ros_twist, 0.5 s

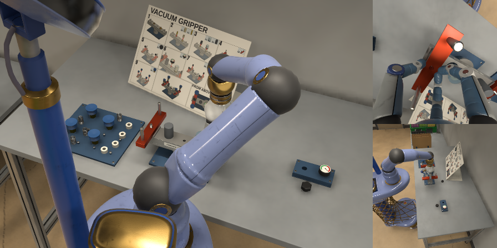R 416 -116 144, -2 -3 -100, 28 96 -3, 20, tips 0 -28 147, 7 11 141, -5 12 141. Base. Camera -602 -137 1145, 73 9 -68, 13 -99 1

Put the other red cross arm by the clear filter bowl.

twist: {linear: {x: -0.001, y: 0.001, z: -0.010}, angular: {x: -0.04, y: 0.02, z: -0.02}}
gripper: {position: 0.006}
thumb: {thumb_x: 0.000, thumb_y: 0.000, thumb_z: 0.000}
index: {index_x: 0.000, index_y: 0.000, index_z: 0.000}
middle: {middle_x: 0.000, middle_y: 0.000, middle_z: 0.000}
cmd_vel: {linear: {x: 0.000, y: 0.000}, angular: {z: 0.000}}
